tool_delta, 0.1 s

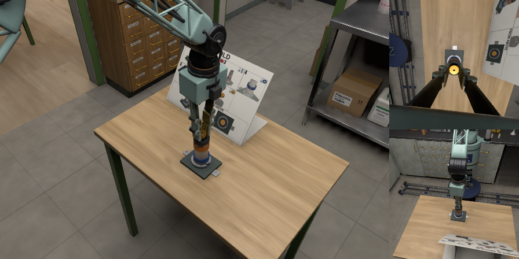R 26 728 750, 0 100 1, 74 0 67, 29. Camera 897, 0 69 72, 100 0 0

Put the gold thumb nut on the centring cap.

R500500499500500535491
